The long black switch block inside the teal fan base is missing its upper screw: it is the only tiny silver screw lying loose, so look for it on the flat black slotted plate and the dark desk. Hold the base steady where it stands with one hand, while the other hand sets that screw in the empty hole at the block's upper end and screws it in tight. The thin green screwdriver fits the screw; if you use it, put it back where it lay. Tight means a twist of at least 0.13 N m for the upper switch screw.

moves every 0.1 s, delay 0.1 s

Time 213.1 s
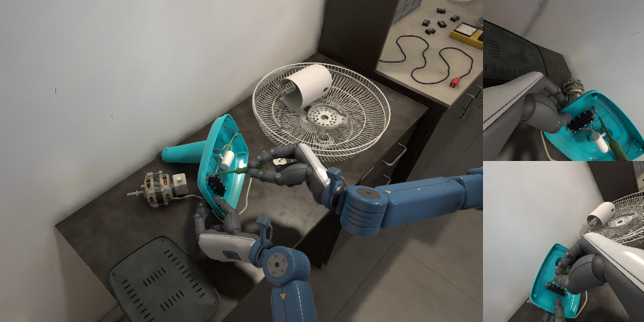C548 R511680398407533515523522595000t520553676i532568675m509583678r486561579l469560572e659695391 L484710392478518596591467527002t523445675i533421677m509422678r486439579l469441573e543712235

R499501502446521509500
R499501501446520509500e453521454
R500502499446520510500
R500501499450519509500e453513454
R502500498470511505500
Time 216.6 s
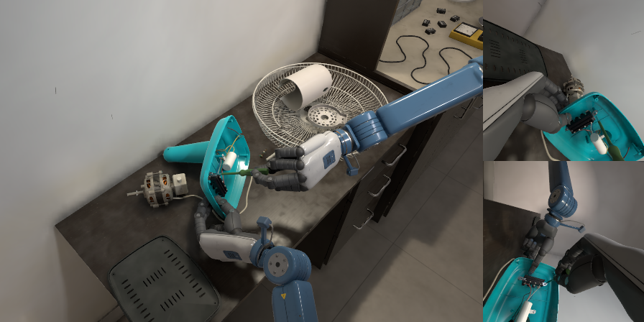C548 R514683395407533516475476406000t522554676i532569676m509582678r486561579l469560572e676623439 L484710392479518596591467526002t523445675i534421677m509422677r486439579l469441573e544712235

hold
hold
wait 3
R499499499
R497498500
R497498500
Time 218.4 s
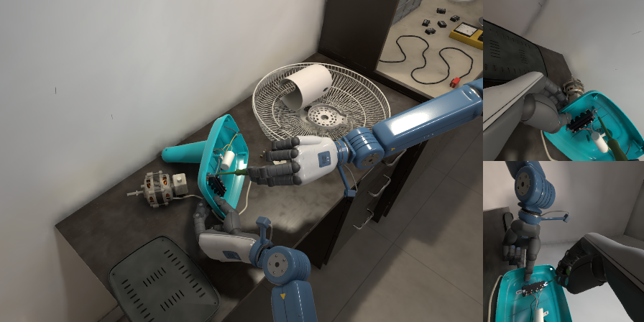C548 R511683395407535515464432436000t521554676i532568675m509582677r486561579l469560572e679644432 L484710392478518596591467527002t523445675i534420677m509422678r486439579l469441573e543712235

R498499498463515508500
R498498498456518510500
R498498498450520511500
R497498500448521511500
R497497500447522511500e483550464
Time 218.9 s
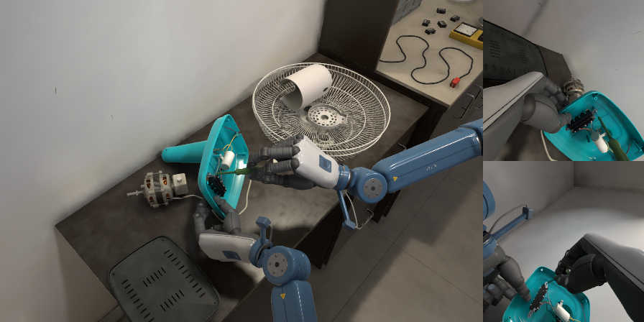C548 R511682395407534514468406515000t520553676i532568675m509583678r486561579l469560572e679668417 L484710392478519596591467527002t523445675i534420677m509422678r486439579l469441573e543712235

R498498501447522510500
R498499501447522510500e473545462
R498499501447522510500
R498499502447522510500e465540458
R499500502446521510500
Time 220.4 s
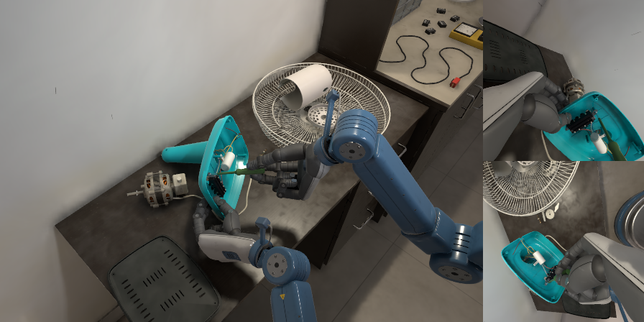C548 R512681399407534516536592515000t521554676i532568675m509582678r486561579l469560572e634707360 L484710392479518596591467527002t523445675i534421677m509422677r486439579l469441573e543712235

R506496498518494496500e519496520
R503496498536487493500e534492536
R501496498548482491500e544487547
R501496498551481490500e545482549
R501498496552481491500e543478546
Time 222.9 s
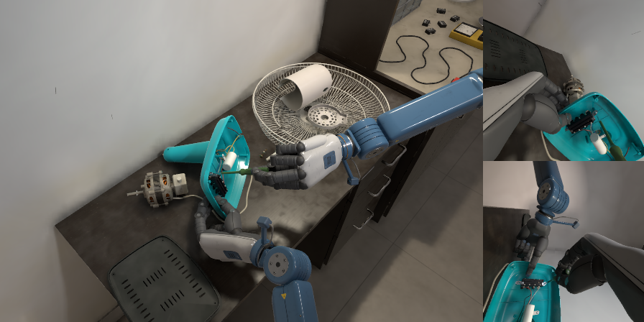C548 R514683395407533517471465411000t522554676i532569675m509582677r486561579l469560572e678628437 L484710392479518596591467527002t522445675i533422677m508422677r486439579l469441573e544712235

hold
hold
hold
hold
hold
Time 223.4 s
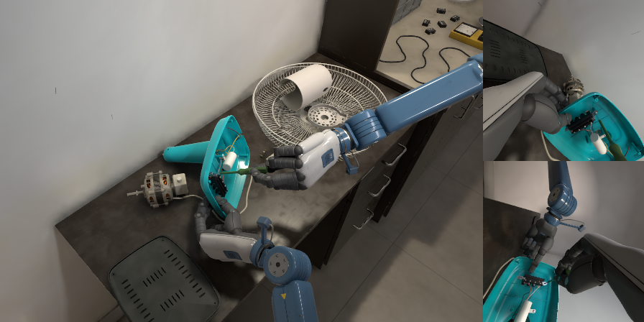C548 R514683396407534517474476406000t522554676i532569675m509582677r486561579l469560572e675622439 L484710392479518596591467526002t522446675i533422677m508422677r486439579l469441573e544712235

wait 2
R499499499
hold
R498499499
R498500499
R496500499
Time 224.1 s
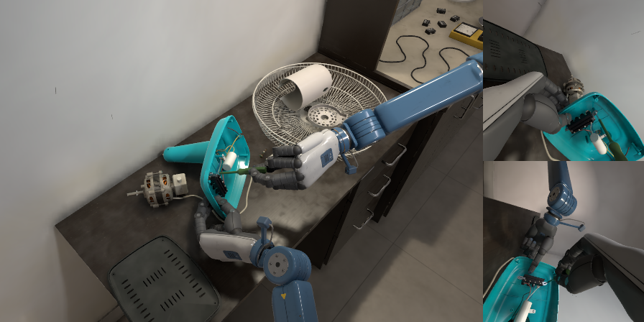C548 R513683396407534516475476406000t522554676i532569675m509582677r486561579l469560572e674622439 L484710392479518596591467526002t522446675i533422677m508422677r486439579l469441573e544712235

R495501499498500501500
R496500498489504502500
R497500497480507504500
R498500497475509505500
R497500498474510506500
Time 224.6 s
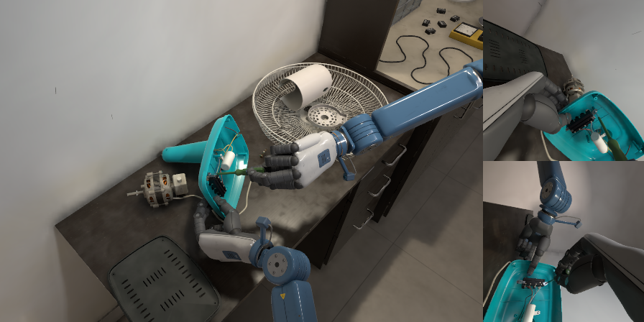C548 R512684395407534515470457415000t522554676i532568675m509582677r486561579l469560572e676632436 L484710392478518596591467527002t523445675i534421677m508422677r486439579l469441573e543712235

R497499498471512507500e506542484
R497499498468513508500
R498499498466514508500
R498499498461516509500
R497498498454518510500
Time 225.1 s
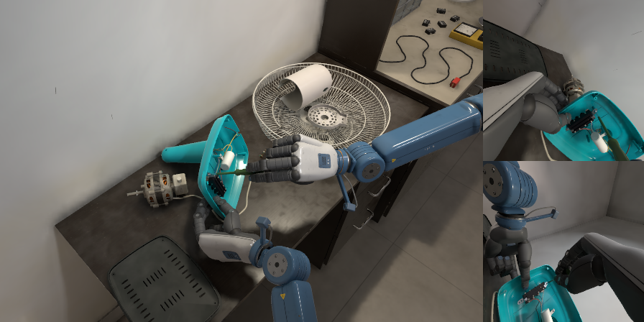C548 R511683395407535515462416461000t521554676i532568675m509582677r486561579l469560572e680653427 L484710392478518596591467527002t523445675i534421677m508422677r486439579l469441573e543712235

R497498499450520511500e491552469
R497498500448521511500
R497498500447522511500e482549465
R498498500447522511500
R498498501447522510500e473545462
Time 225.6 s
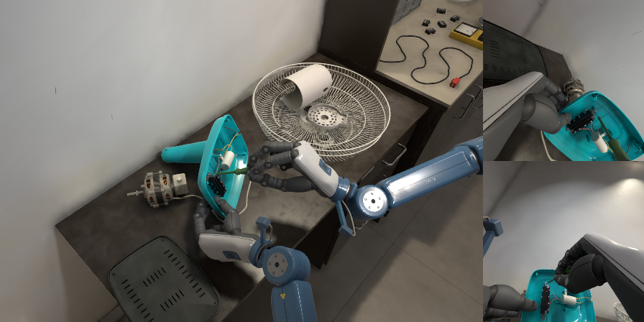C548 R511681396407533514480421557000t521554676i532568675m509582677r486561579l469560572e675677410 L484710392478518596591467527002t523445675i534421677m508422677r486439579l469441573e543712235

R498499502446521510500
R498499502446521510500e464539460
R498500502447521509500
R498500501447521509500e457532457
R499500501446521509500
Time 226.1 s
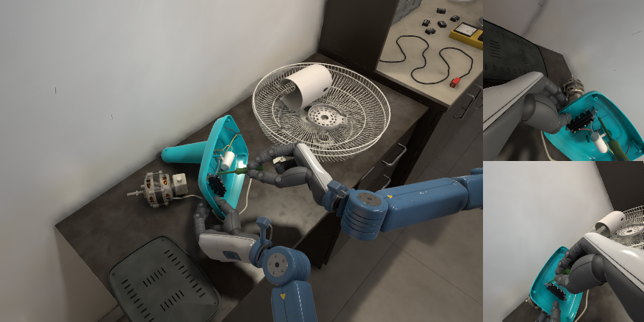C548 R511680398407533515518506598000t521554676i532568675m509583678r486561579l469560572e660696389 L484710392478518596591467527002t523445675i534421677m508422677r486439579l469441573e543712235

R499500502446521509500e452525453
R499501501446520510500e450520453
R499501501446520510500
R500502500447520509500e446511449
R501500498463514506500e463504469
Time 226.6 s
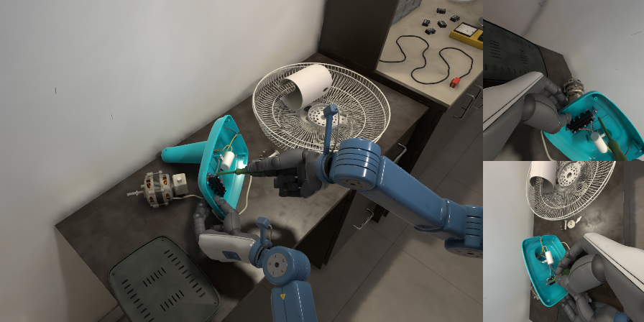C548 R511681400407533516536581546000t521554676i532568675m509583678r486561579l469560572e642706368 L484710392478518596591467527002t523445675i534421677m508422677r486439579l469441573e543712235

R503498498486505502500e489499497
R506497499502500499500
R507496499508497498500
R505495498521492496500e522495524
R502495498538486493500e536489541
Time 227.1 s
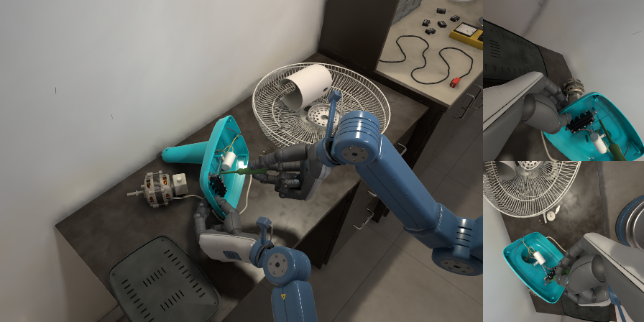C548 R513681399407534516537590523000t522554676i532569675m509582678r486561579l469560572e639706366 L484710392479518596591467527002t522445675i533421677m508422677r486439579l469441573e544712235

R501496498549482491500e543484549
R501498497552481490500e544480548
R501498496552481490500
R500498495552481490500e539474542
R500499495552480491500e537471541
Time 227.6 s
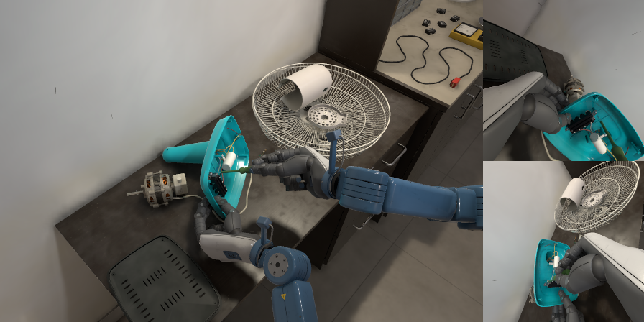C548 R513679398408535517527527593000t522554676i532569675m509582677r486561579l469560572e659695391 L484710392479518596591467526002t522445675i533421677m508422677r486439579l469441573e544712235

R500499495551480491500e536468539
R501500495551480491500e533466537
R501501495552480490500e530463536
R501502495552479490500e526462534
R501501496551479490500e523459533
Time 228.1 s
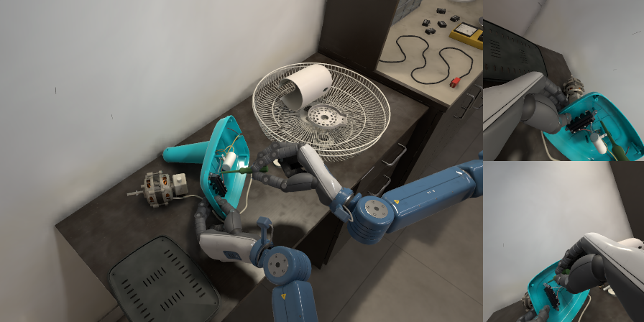C548 R513680396408534518494443582000t522554676i532569675m509582677r486561579l469560572e672681407 L484710392479518596591467526002t522445675i533421677m508422677r486439579l469441573e544712235

R501502497551479490500e519457531
R501502498551479490500 Lt502488497i498504499m500511495
R501503499551479490500e509454529
R501502499551479490500
R501501501546481490500m499486494
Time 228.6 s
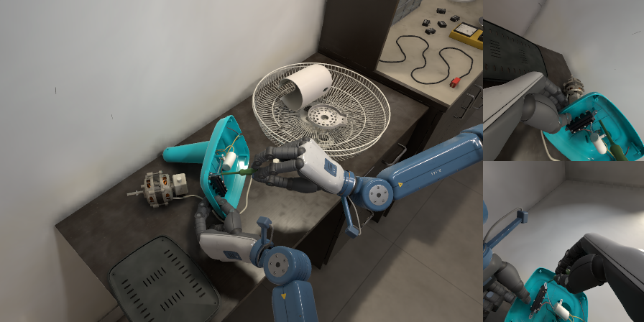C548 R514681394407533518465406494000t522554676i532569675m509582677r486561579l469560572e681659423 L484710392479518596591467527002t523445675i532421677m509422677r486439579l469441573e544712235

R501501502539484491500
R500499501534486492500
R499498501530487492500
R499498501527489493500
R498498502525490494500
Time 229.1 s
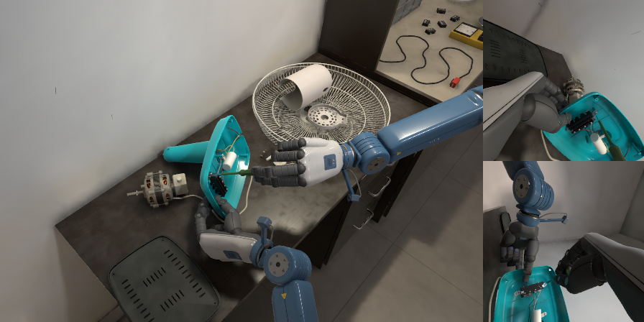C548 R514683394407533517466443425000t522554676i532569675m509582678r486561579l469560572e680638433 L484710392478518596591467527002t523445675i532421677m509422677r486439579l469441573e544712235

R498498501524490494500
R498497501518492495500
R498498500509496497500
R498498498502499498500
hold
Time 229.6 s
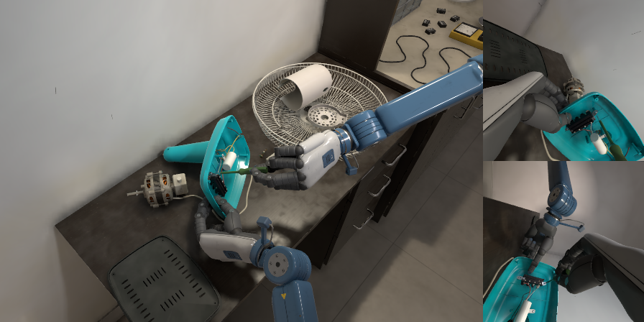C548 R514683396407533516475476406000t522554676i532569675m509582678r486561579l469560572e675622439 L484710392479518596591467527002t523445675i532421677m509422677r486439579l469441573e544712235

R499498498
hold
hold
hold
R499498499
R498498499
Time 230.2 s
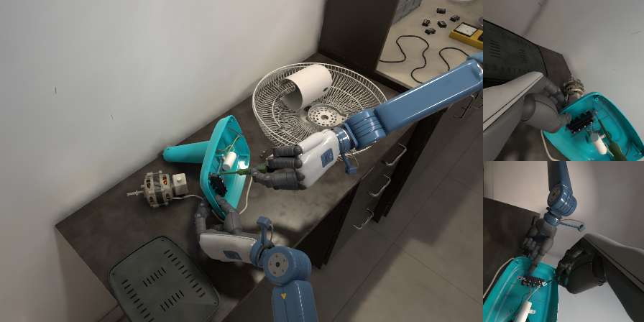C548 R514683396407534516475476406000t522554676i532569675m509582678r486561579l469560572e674622439 L484710392479518596591467527002t523445675i532421677m509422677r486439579l469441573e544712235

R497499499t500518494
R497500499
R496500499
R496500499498501501500
R496500498489504502500e498515497
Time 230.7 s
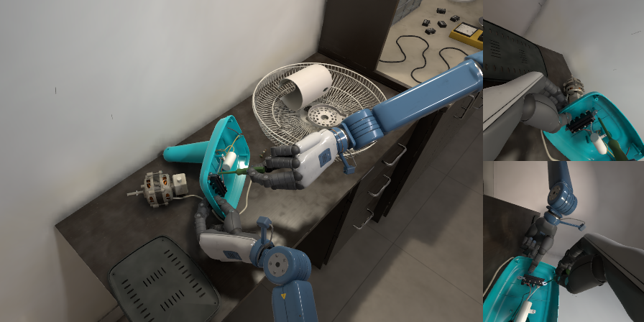C548 R512683396407534516475475406000t522554676i532569675m509582678r486561579l469560572e673622439 L484710392478519596591467527002t523445675i532421677m509422678r486439579l469441573e544712235

R497501497479507504500
R497500498475509506500
R498500498473511506500
R498499498470512507500
R498499498468513508500
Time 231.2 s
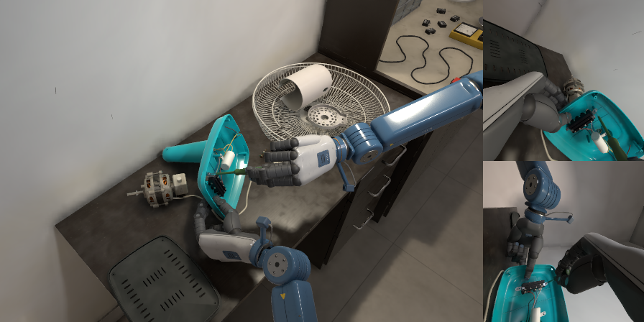C548 R511683395407535515466443425000t521554676i532568675m509582678r486561579l469560572e676635435 L484710392478518596591467527002t523444675i532420678m509421678r486439579l469441573e543712235

R497500499466514508500
R497499498460516509500
R498498498454518510500
R498498499449520511500e492551470 Lt500490496i500506498m499512493
R498498500447522511500
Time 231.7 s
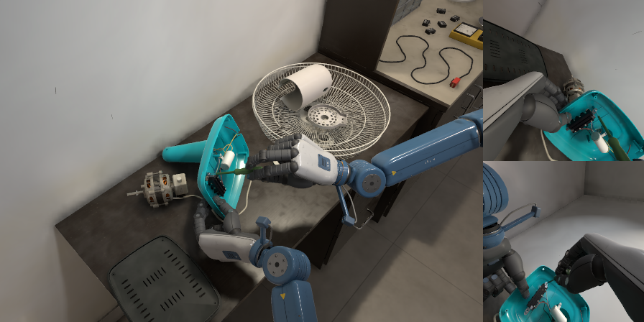C548 R511682395407534514464407490000t521554676i532568675m509582678r486561579l469560572e679658424 L484710392478519596591467527002t523444675i532420678m509421678r486439579l469441573e543712235

R497499499447522511500e481549466
R497499500447522511500
R498499501447522510500e473544463
R498499501447521510500
R498499502447521510500e465539461
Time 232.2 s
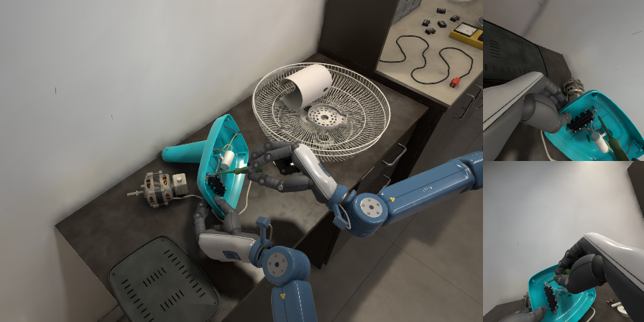C548 R510681397407533515492442581000t520554676i532568675m509583678r486561579l469560572e672681407 L484710392478518596591467527002t523444675i533420678m509422677r486439579l469441573e543712235

R499500502447521509500
R499500502447521509500e459532458
R499501501446521509500e456527457
R499501501446521510500
R499501501446520510500e452522452
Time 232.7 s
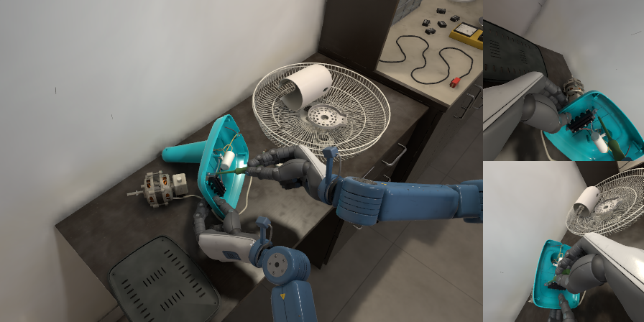C548 R511681399407533516528537589000t520554676i532568675m509583678r486561579l469560572e655698386 L484710392478518596591467527002t523444675i533420678m509422677r486439579l469441573e544712235

R499502500446520509500
R499501500448519509500t503518494e449511451
R501500498465513506500
R504498498488505502500
R506496498503500499500e505499509
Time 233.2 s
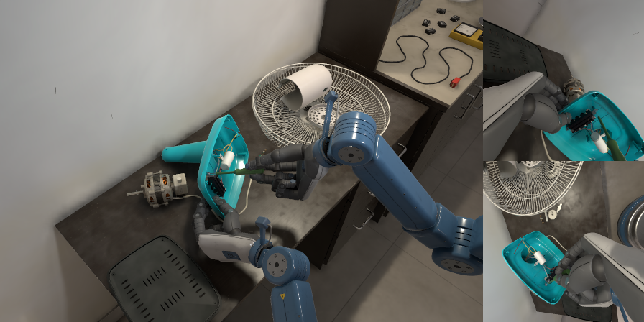C548 R511682399407534516536592514000t520554676i532568675m509583678r486561579l469560572e634707361 L484710392478518596591467527002t523445675i533421677m510422677r486439579l469441573e544712235

R507495499509497498500e514496521
R505496499523491495500e525492533
R502497499540485492500e536487544
R501497498549482491500 Li499503498
R501497497551481491500e541479546
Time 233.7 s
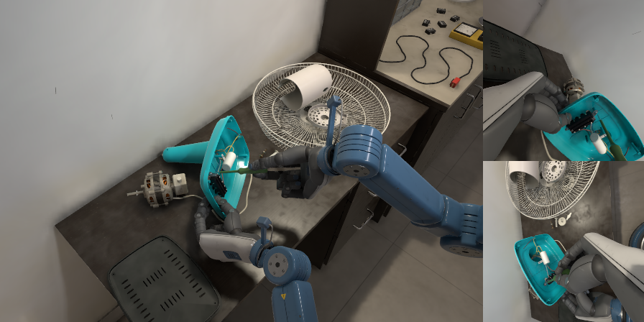C548 R513680399407534516537573557000t522554676i532569675m509582678r486561579l469560572e648702379 L484710392479518596591467527002t523445675i533421677m509422677r486439579l469441573e544712235

R501498496552481490500
R500498495552481490500e537473542
R500498495552480490500e535470540
R500499495552480491500e534468538
R501500495551480491500e532466536
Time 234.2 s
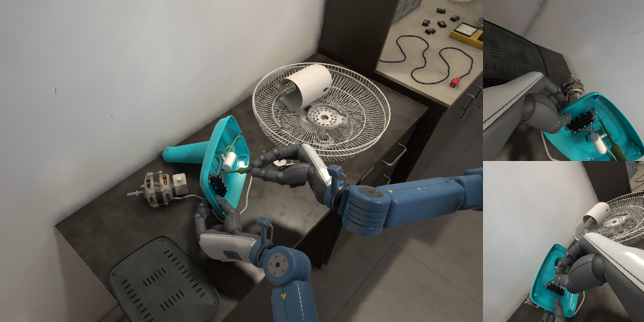C548 R513679397408535517513486598000t522554676i532569675m509582678r486561579l469560572e666687401 L484710392479518596591467526002t523445675i533421677m509422677r486439579l469441573e544712235

R501501495551480490500e528463534
R501501496552480490500e525461533
R500501496551479490500e522459532
R501502497551479490500e518457531
R501502498551479490500
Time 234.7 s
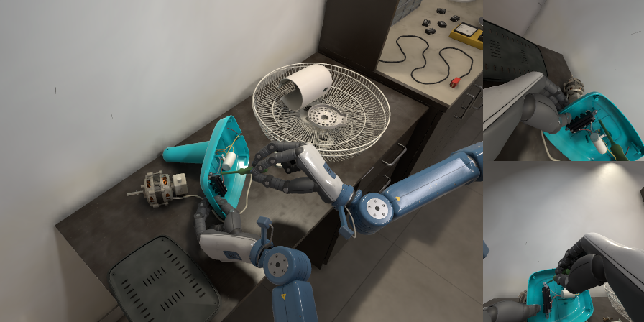C548 R513680395408534518476413542000t522554676i532569675m509582678r486561579l469560572e678667419 L484710392479518596591467526002t523445675i533421677m509422677r486439579l469441573e544712235

R501502498551479490500t501519494i499496499m499485493
R501501499551479489500e505452527
R501501500546481490500
R500500502539484491500
R500500500535485492500
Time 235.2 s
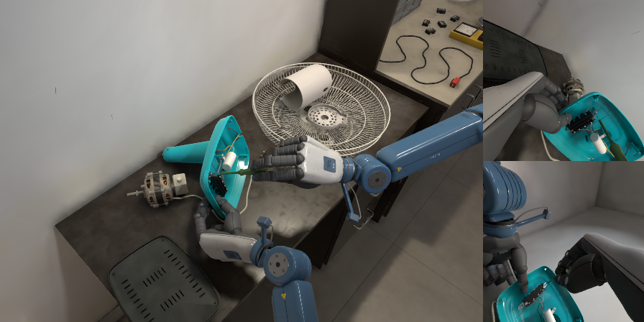C548 R514682394407533518463419455000t522554677i532569676m509582678r486561579l469560572e681649429 L484710392479518596591467527002t523445675i533421677m509422677r486439579l469441573e544712235

R500498501531487492500
R499498502527489493500
R498497502525490494500
R497497501524490494500
R497497500516493495500
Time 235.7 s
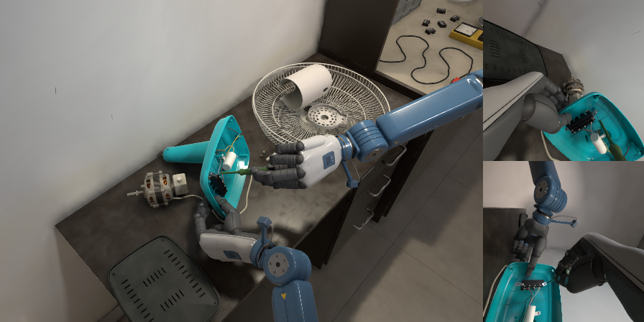C548 R514683396407532517472466410000t522554677i532569676m509582678r486561579l469560572e676625438 L484710392479518596591467527002t523445675i533421677m509422677r486439579l469441573e544712235

Lt501488496i500503500
hold
hold
hold
Rt500519493i499496498
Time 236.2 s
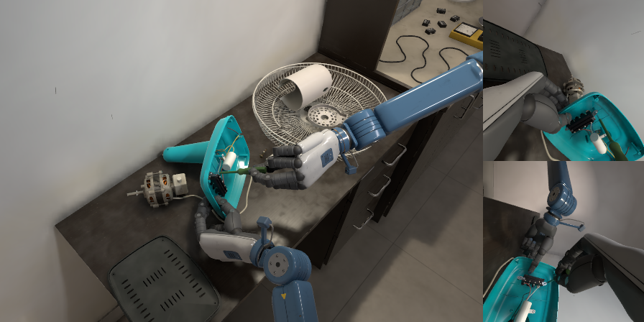C548 R513683396407534516475476406000t522554677i532569676m509582678r486561579l469560572e674621439 L484710392479518596591467527002t523445675i533421677m509422677r486439579l469441573e544712235

hold
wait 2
R499500499
hold
R498500499
R498500499
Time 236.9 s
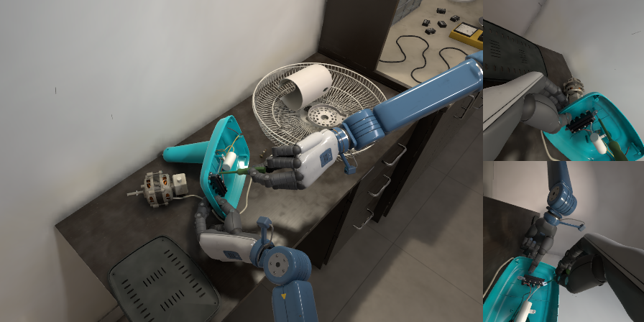C548 R513683396407534516475475406000t522554677i532569676m509582678r486561579l469560572e673621440 L484710392479518596591467527002t523445675i533421677m509422677r486439579l469441573e544712235

R496500499
R495500499499501500500
R495500498489504502500e497515497
R496500497479508505500
R497500497474510506500
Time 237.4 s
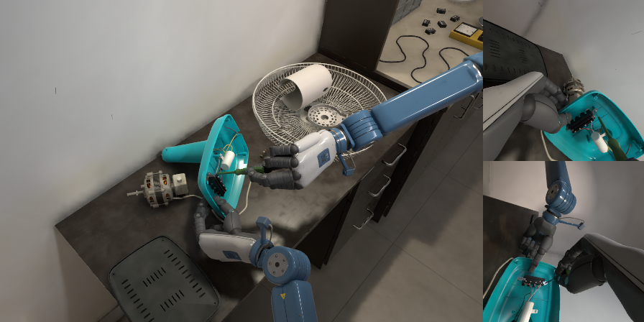C548 R511684396407534516473469409000t522554676i532568676m509582678r486561579l469560572e673623439 L484710392478518596591467527002t523444675i533420678m509422677r486439579l469441573e544712235

R498500498472511506500
R497499498469512507500
R497500498466513508500
R498500498463515509500
R498499498457517510500 Lt500490497i499505498
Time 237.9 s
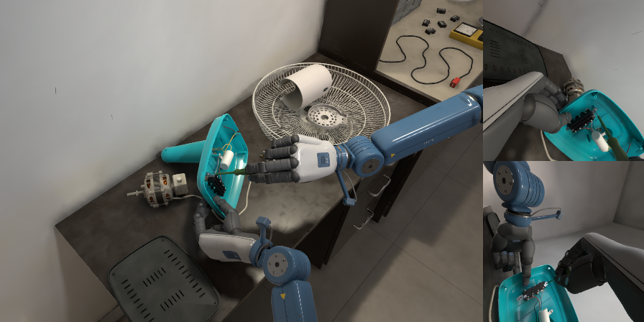C548 R511683395407535515463421452000t521553676i532568675m509582678r486561579l469560572e678648430 L484710392478518596591467527002t523444675i534420678m510422677r486439579l469441573e544712235

R497498498451520511500e493551473
R497498500448521511500
R497498501447522511500
R497498501447522511500e480549466
R498498500447522510500
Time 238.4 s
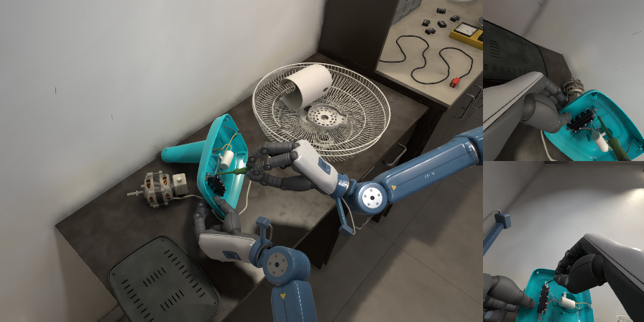C548 R510681396407534514476415547000t520553676i532568675m509583678r486561579l469560572e674672415 L484710392478518596591467527002t523444675i533420678m510422677r486439579l469441573e544712235

R498499501447522510500e472543464
R498500502447522510500
R498500502447521510500e465538461
R499501502446521510500e462534461
R499501502446521509500
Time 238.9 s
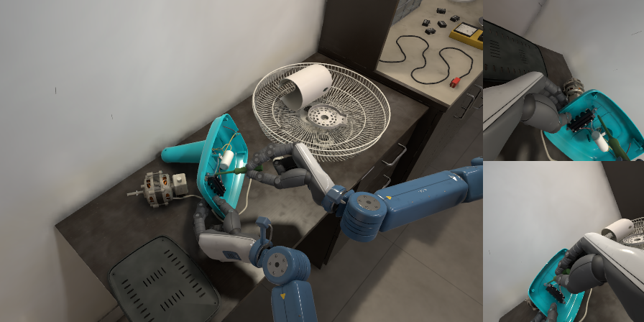C548 R510680398407532515514494599000t520554676i532568675m509583678r486561579l469560572e661692396 L484710392478518596591467527002t523444675i533420678m510421677r486439579l469441573e544712235

R499501502446521509500e457528456
R500501501446520509500
R500501500446520509500e454521453
R499502500446520509500
R500502499452518508500e455512455
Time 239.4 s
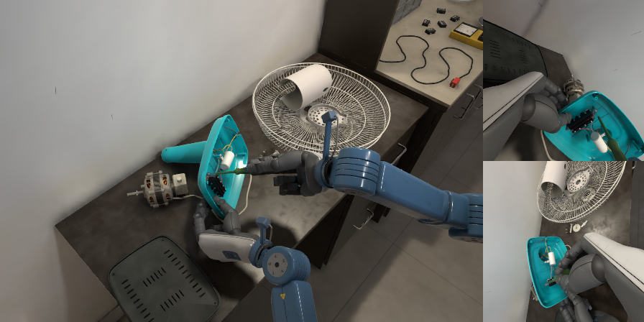C548 R511681400407533516536580548000t520554676i532568675m509583678r486561579l469560572e641705370 L484710392478518596591467527002t523444675i533420677m510421677r486439579l469441573e544712235

R503500498472510505500
R505497498493503501500t503519494m499483493
R506496498505499499500
R507496498512496498500
R505497499527490495500
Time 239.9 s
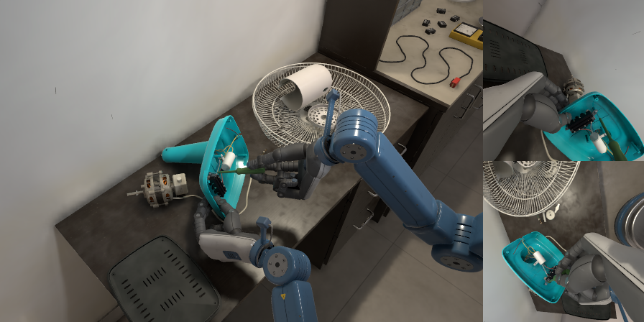C548 R513681399407534516536591520000t522554677i532568676m509582678r486561579l469560572e638706366 L484710392478518596591467527002t523445675i533421677m510421677r486439579l469441573e544712235

R502497498542485492500e531495523
R500496497550482490500
R500497496552481490500
R500497496552481491500e543478544
R500499495551481491500e541474544
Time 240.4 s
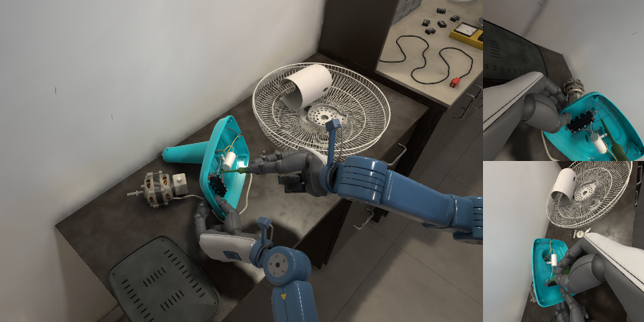C548 R513680399408535516532548582000t522554677i532568676m509582678r486561579l469560572e652702380 L484710392479518596591467527002t523445675i533421677m510422677r486439579l469441573e544712235

R500499495552481491500e538471542
R500500495552480491500e536468540
R501500495551480490500e534465538
R501500496551480490500e530462537
R501501496552480491500e526460536
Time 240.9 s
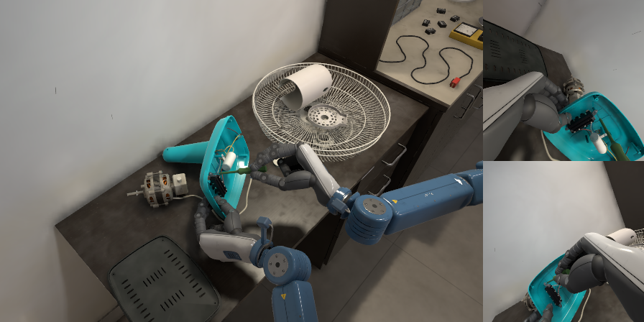C548 R513680396408535517496447584000t522554677i532568676m509582678r486561579l469560572e674682406 L484710392479518596591467527002t523445675i533421677m510422677r486439579l469441573e544712235

R501502497552479491500e522458535
R501503497551479490500
R501502498551479489500
R501502498551479489500e508451532
R501502500550480490500
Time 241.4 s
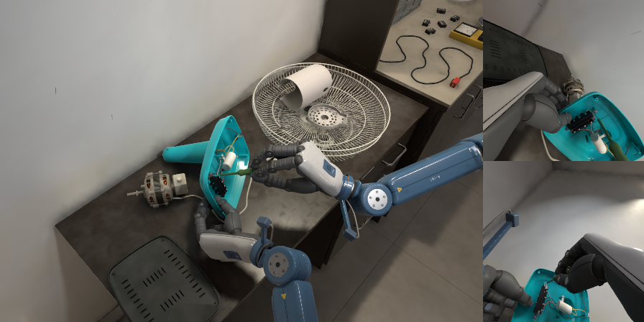C548 R513681394407534518467406508000t522554677i532568676m509582678r486561579l469560572e681665419 L484710392479518596591467527002t523445675i533421677m510422677r486439579l469441573e544712235

R501501501543482491500
R501500502536485491500
R501499501533487492500
R500499502529488493500
R498498502526489493500
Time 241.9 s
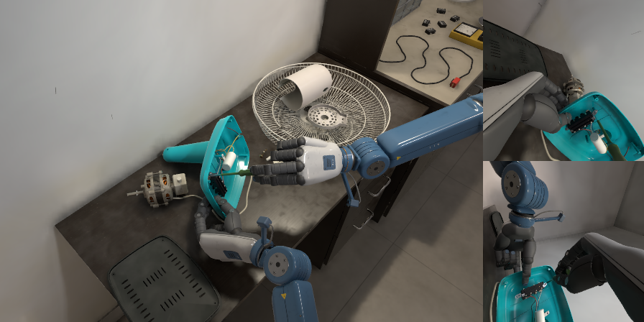C548 R514683394407533518464436432000t522554677i532568676m509582678r486561579l469560572e682643431 L484710392479518596591467527002t523445675i533421677m510422677r486439579l469441573e544712235

R498497502524490493500t500519493m499484492
R498497501523490494500
R498498501517493496500
hold
R499498499501499498500
